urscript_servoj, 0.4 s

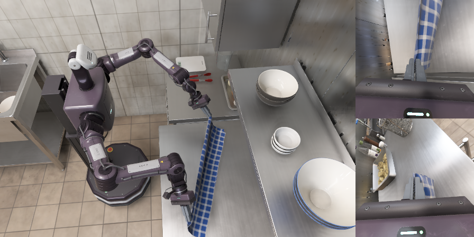R joints 124 66 -131 87 -84 -42 52, 516 -626 1002, 21 -80 -56, -75 24 -62, 2. L joints 105 17 -108 73 -38 2 -141, 698 -52 1001, 53 -46 -71, -70 23 -67, 2. Torso joints 669. Camera 463 -913 2172, 3 59 -81, 100 -8 -2
servoj([2.1637, 1.1597, -2.2891, 1.5217, -1.4635, -0.7415, 0.9010]) # right
rq_move(250) # right
servoj([1.8321, 0.2955, -1.8806, 1.2827, -0.6651, 0.0421, -2.4557]) # left
rq_move(249) # left
set_torso([0.669])

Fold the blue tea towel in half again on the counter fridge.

servoj([2.1936, 1.1863, -2.4534, 1.6496, -1.4672, -0.7072, 1.0097]) # right
rq_move(255) # right
servoj([1.7896, 0.3417, -1.9031, 1.3939, -0.7121, 0.0320, -2.4075]) # left
rq_move(242) # left
